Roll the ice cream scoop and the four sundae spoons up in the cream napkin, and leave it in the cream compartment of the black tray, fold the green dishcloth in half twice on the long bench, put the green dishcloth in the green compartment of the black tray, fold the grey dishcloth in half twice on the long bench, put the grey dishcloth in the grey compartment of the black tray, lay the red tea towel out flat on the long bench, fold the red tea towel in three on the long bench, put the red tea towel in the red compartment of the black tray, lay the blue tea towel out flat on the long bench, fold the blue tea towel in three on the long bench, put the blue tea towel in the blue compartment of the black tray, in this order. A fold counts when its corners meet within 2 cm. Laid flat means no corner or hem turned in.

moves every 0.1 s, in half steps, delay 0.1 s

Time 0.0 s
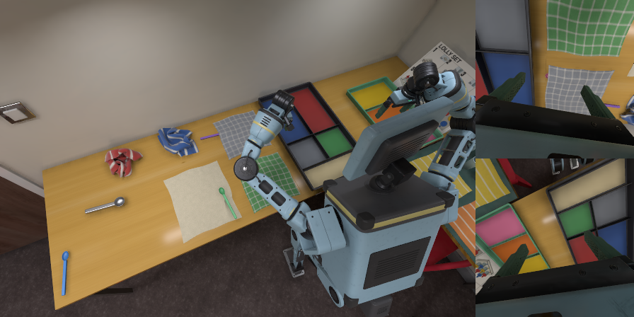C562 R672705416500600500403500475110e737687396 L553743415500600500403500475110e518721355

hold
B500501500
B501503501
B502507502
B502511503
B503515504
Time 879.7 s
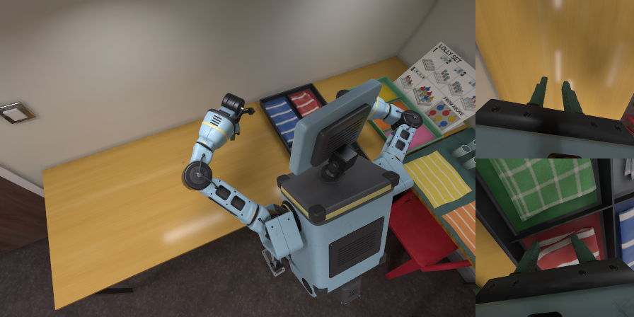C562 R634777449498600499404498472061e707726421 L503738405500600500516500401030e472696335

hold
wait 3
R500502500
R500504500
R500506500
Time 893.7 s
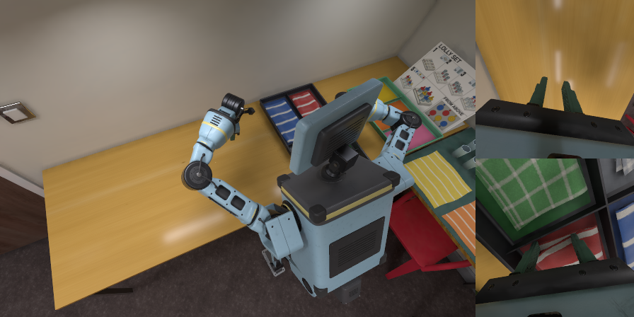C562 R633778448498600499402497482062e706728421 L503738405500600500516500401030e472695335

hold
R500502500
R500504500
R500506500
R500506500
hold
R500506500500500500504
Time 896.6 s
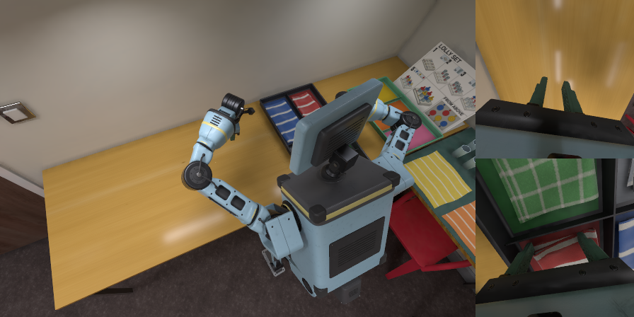C562 R634778448498600498407497464085e706728421 L503738405500600500516500401030e472695335

R489436517504494500500
R481442533506494500500
R474454550508494501500
R470470561509496504500
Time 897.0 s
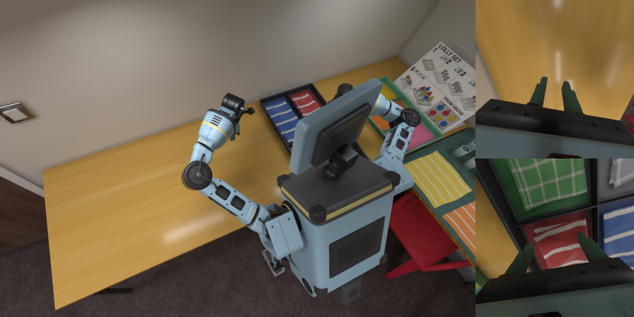C562 R631765452498600501408499461085e703724423 L503738405500600500516500401030e472695335

R468482565509500504500
R475492554507500503500
R482496540507500503500
R490500520
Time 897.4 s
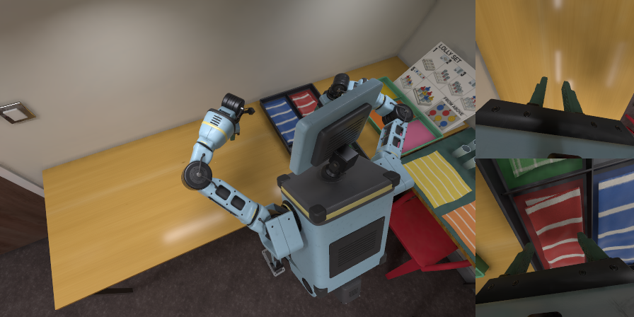C562 R625761465496600507409499459085e695723428 L503738405500600500516500401030e472695335

hold
R500500500
hold
R500500500
hold
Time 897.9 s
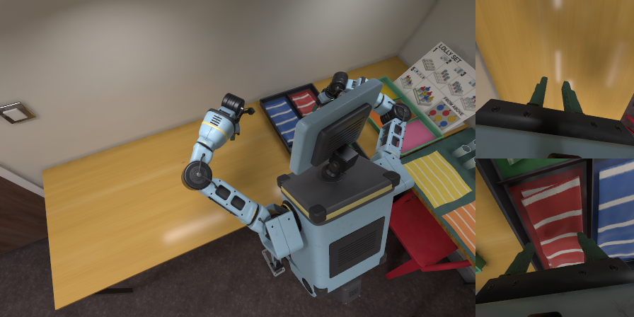C562 R624761467495599509409499459085e694723428 L503738405500600500516500401030e472695335

R496500499 B500499500
B500497500
R494500498 B500496501
R494502498 B499496501
R491500495 B499495501
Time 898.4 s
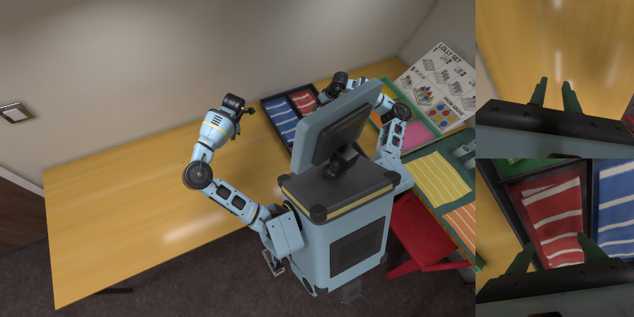C562 R624761468495599509409499459085e694723429 L504738405500600500516500401030e473695336

R490500494 B500494501
R491500496 B500493501
R489502496 B500492501
R488500493 B500491501
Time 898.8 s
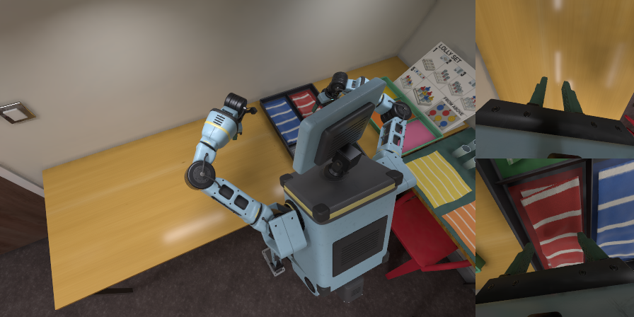C562 R624761467495599509409499459085e695723431 L506738405500600500517500401030e475695336

R486500492500502500500e492492503 B499490502
R484500492 B499490502
R482498491 B499489502
R482498491 B500488502
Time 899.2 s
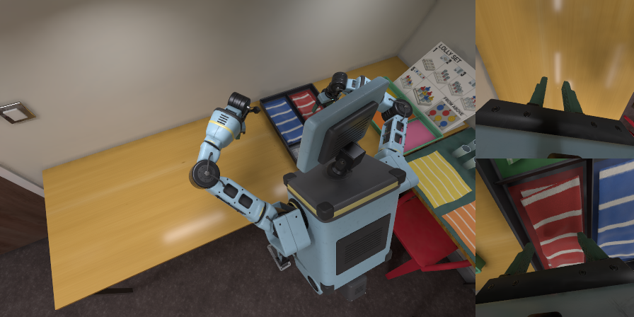C562 R624761467495599509409499459085e696722434 L509738406500600499517500401030e479696337

R482502491 B500487502
R480502490 B500487502
R478500489500502500500 B499486502
R478498489 B499486502
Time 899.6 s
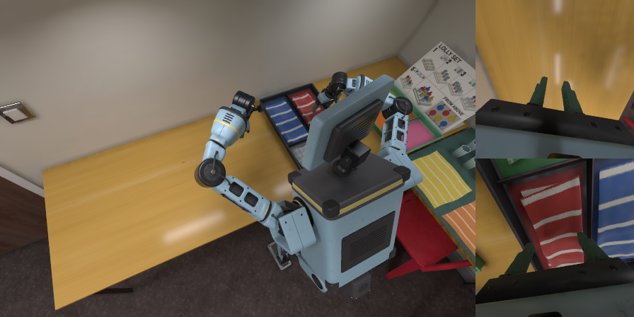C562 R624761467495599509409499459085e697722437 L514738408500600500518500402030e484696338

R478500489 B499485503
R476500489 B499485503
R475500488 B499484503
R475500486500502500500 B500484502
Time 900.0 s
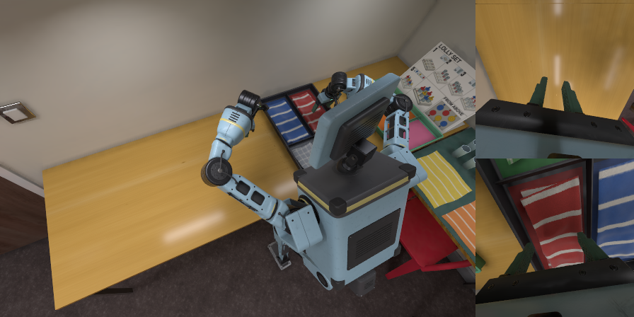C562 R623761467495599509409499459085e699722442 L519738410500600500518500402030e490696340

R477500487 B500483502
R475502488 B499483503
R475500488 B499483503
R473498485 B499483503
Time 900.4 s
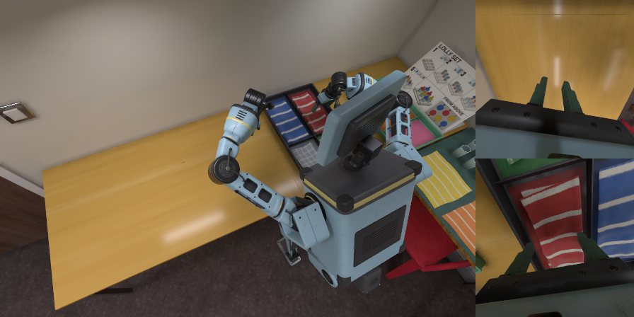C562 R624761467495599509409500459085e700721446 L525738412500600500519500402030e496696341

R473500487500502500500 B499483503
R475502488 B499483503
R475500488 B499483503
R473500487 B499483503
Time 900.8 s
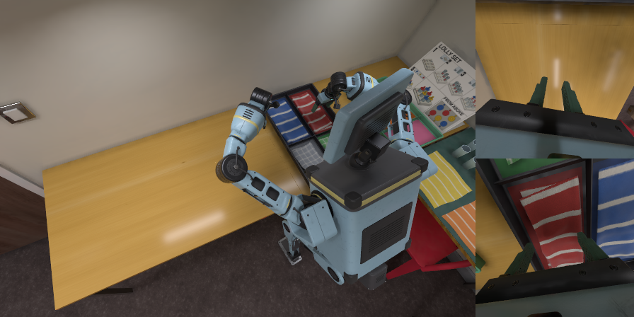C562 R623761467496599509409500459085e701721451 L531738414500600500520500402030e503696343

R473500485499502502500 B500483503
R475500486e482494502 B500483502
R475500488e476488501 B499483502
R475500488e476492501 B499483503
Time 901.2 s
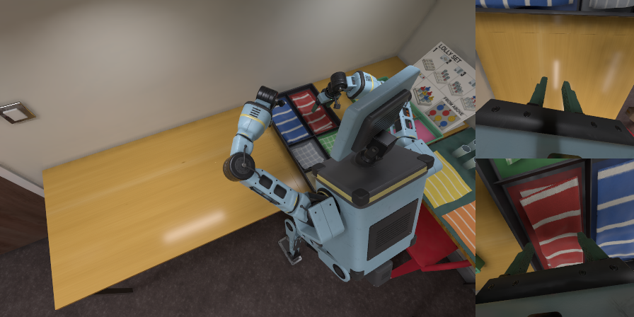C562 R623761467495599509409499459085e702721455 L537738416500600500521500402030e510696345

R477500487e478502502 B499484503
R476502489500502500500e476498501 B499485503
R476500489e474496501 B499485502
R478498489 B500485502
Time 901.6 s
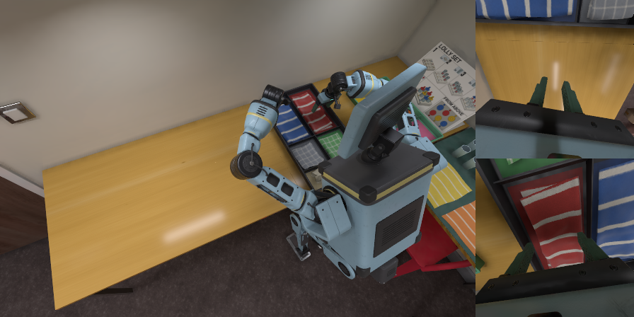C562 R623761467495600509409499459085e702720459 L542738418500600499522500402030e516696347

R481500488 B500486502
R480502490 B499486502
R478500489500502500500 B499487502
R482500491 B499488502
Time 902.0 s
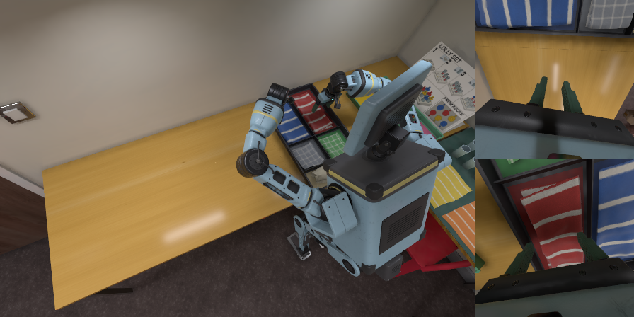C562 R623761468495599509409499459085e702719462 L548738420500600500522500403030e521696349

R484500492 B500489502
R482500491 B500489502
R483500493 B500490502
R488500493 B499491502
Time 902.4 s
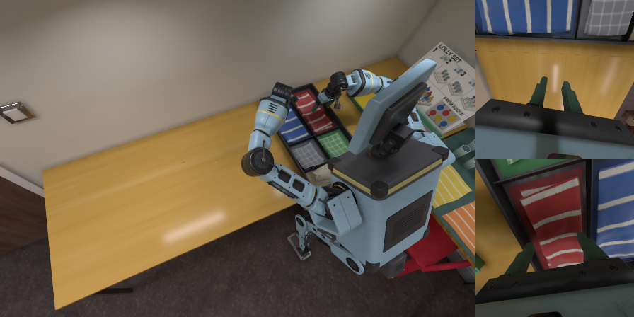C562 R623761467495599509409499459085e702719464 L551738421500600500523500403030e526696350

R488500493 B499492501
R488500493 B500492501
R489500496 B500493501
R493500497500502500500 B500494501
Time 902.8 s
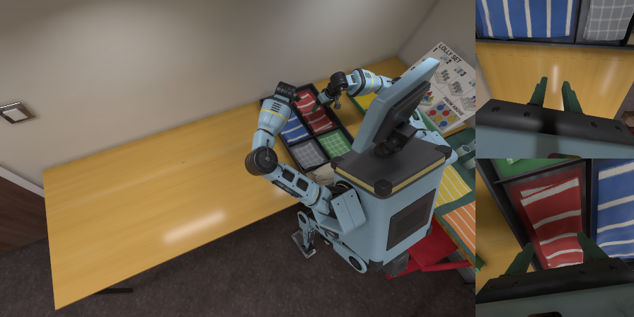C562 R623761467495599509409499458085e702719465 L555738422500600500523500403030e529696351

R493500495 B500495501
R495500496 B500496501
R496500499
R496500499 B499499500
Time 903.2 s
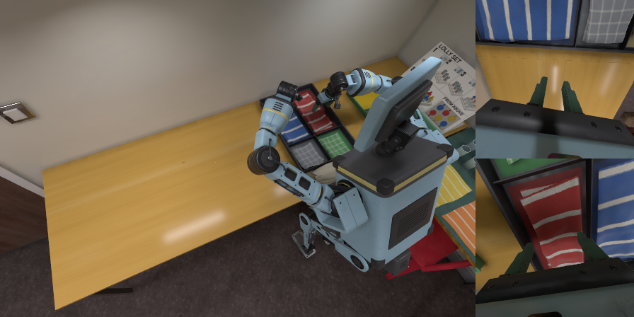C562 R623761468495599509409499459085e702719466 L556738423500600500524500403030e531696352

hold
hold
hold
hold
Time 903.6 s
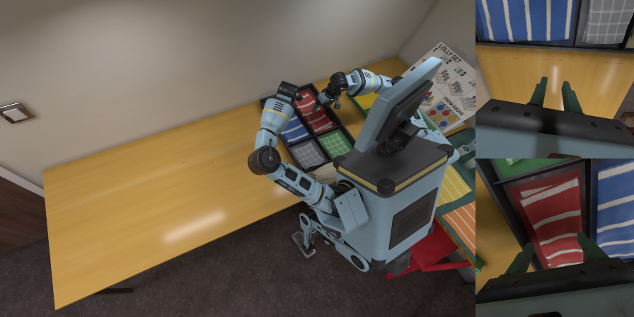C562 R623761467495599509409499459085e702719466 L557738423500600500524500403030e532696352

R498500506500500500497 L513504505500492500504
R497502514500500500492 L531508510500484500503
R496504522500500500494 L548512514500476500500
R494504528500500500493 L562514518500470500500
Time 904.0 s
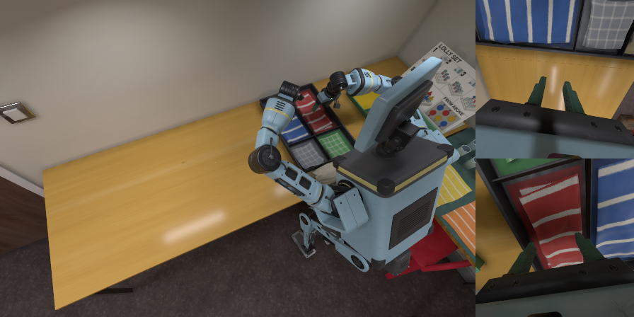C562 R623761469495599509409499459077e702719466 L560739424500600500529500404034e532695353

R493502529 L572516519500466500500
R495502530500500500494 L574516520500466500503e530484539
R495504530 L572514519500466500500e530484538
R495504530503500499495 L568510518501466498503e531484536
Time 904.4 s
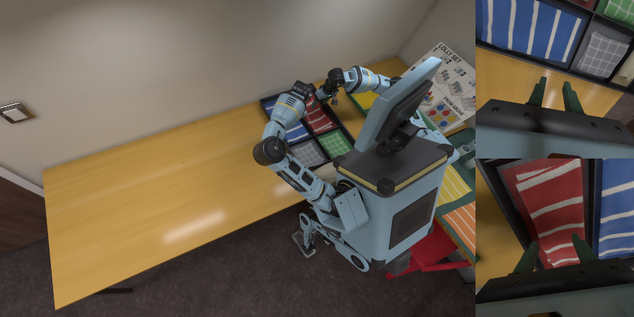C562 R622762475495600508409499459064e700720466 L574742428499600499551500414035e537693361

R495504530 L568512518501466498500
R493502529500500500494 L567514520502466501500
R493502529 L567514520502466501500
R492504531500500500495 L568514518500466500503
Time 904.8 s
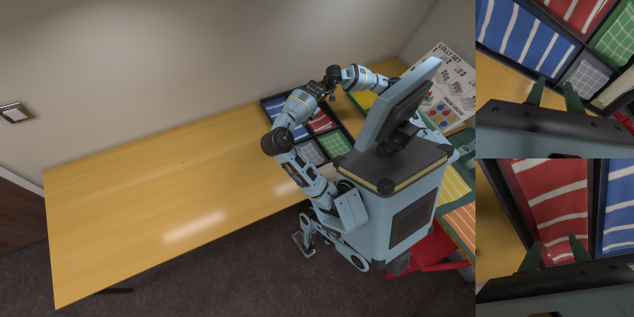C562 R620762481496600509409500459053e698720466 L589745432500600500572500430038e545690370

R493506529 L568516518501466498500
R492506527 L566520519501466498500e546490537
R494506528 L560526523500466500500
R493508529502500501496 L556530526500466500500
